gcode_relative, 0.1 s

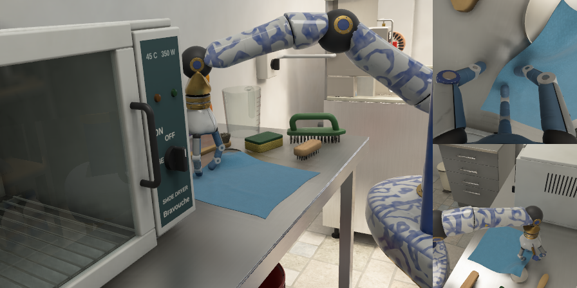R 262 553 17, 3 3 -100, -76 -64 -4, 50, tips 0 -45 147, 23 13 147, -23 13 147. Camera -704 714 374, 93 -20 -30, -23 -97 -7

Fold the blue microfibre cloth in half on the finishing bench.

G91 G1 X0.2 Y0.1 Z-1.4 A0.0 B0.0 C0.0 S49.7
